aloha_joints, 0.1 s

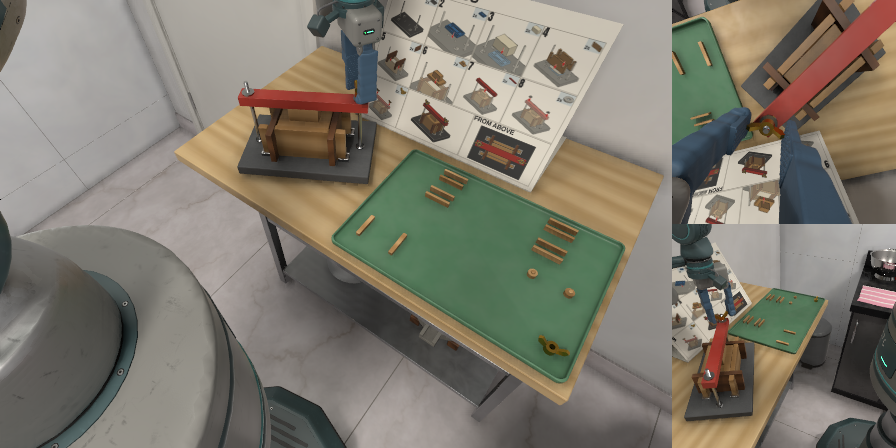R joints 2 52 88 0 40 43, 649 -23 966, 0 0 -100, 71 71 0, 42. Torso joints 334. Camera 47 -293 1412, 53 29 -80, 43 -90 -5
[0.036, 0.910, 1.530, -0.003, 0.702, 0.751, 0.46, 0.334]

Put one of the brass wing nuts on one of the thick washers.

[0.039, 0.912, 1.528, 0.008, 0.697, 0.802, 0.40, 0.334]
